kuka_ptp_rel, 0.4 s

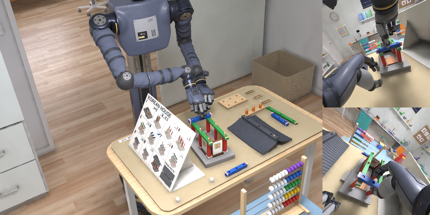R joints 56 -1 -96 88 11 -89 96, 476 121 173, 13 -1 -99, 99 -2 13, 31, tips 15 24 124, 24 70 126, 6 70 126, -10 40 66, -21 39 60. L joints -37 14 -6 122 -2 -24 33, 366 189 122, 38 -29 -88, -92 -18 -34, 31, tips 15 -23 124, 23 -69 125, 6 -70 125, -10 -40 66, -21 -39 59. Torso joints 836. Base. Camera 1919 -541 1263, -80 26 -55, 36 93 -9

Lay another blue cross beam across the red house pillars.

R: PTP_REL {A1 0.87, A2 0.07, A3 1.41, A4 2.19, A5 0.83, A6 -2.31, A7 -0.94}
R: GRIP(31.7)
